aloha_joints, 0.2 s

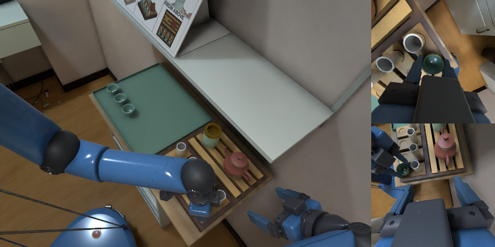R joints 12 38 58 40 -108 -102, 619 -188 164, -10 64 -76, 99 16 0, 94. L joints -38 21 79 0 -90 2, 489 -106 72, 14 -10 -99, -60 -80 0, 45. Torso joints 785. Base. Camera 326 -234 778, 29 48 -83, 89 -45 5
[-0.669, 0.362, 1.386, -0.006, -1.576, 0.026, 0.48, 0.201, 0.665, 1.016, 0.691, -1.884, -1.778, 1.00, 0.785, 0.000, 0.000, 0.000]

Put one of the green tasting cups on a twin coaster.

[-0.667, 0.364, 1.381, -0.006, -1.572, 0.025, 0.46, 0.201, 0.665, 1.017, 0.692, -1.884, -1.778, 1.00, 0.785, 0.000, 0.000, 0.001]
